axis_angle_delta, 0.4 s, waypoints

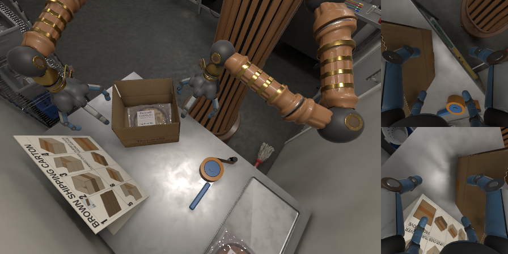R 791 -303 1040, -15 15 -98, 4 99 15, 149, tips 0 -84 179, 84 0 179, 0 84 179, -85 0 179. L 485 22 1042, 14 -15 -98, -99 1 -14, 160, tips 0 89 179, 89 0 179, 0 -90 179, -89 0 179. Base. Camera 904 208 1700, -41 -18 -89, -56 82 9

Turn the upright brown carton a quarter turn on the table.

right position: -1.3 1.1 -6.5; rotation: 0.21 0.24 -0.95 0.6; gripper: 14.9; thumb: 0.0 0.0 0.0; index: 0.0 0.0 0.0; middle: 0.0 0.0 0.0; ring: 0.0 0.0 0.0
left position: 1.2 -0.9 -6.6; rotation: -0.47 -0.60 -0.65 0.7; gripper: 13.7; thumb: 0.0 -1.0 0.1; index: -2.4 0.0 0.0; middle: 0.0 2.5 0.0; ring: 2.4 0.0 0.0
base: 0.0 0.0 0.0
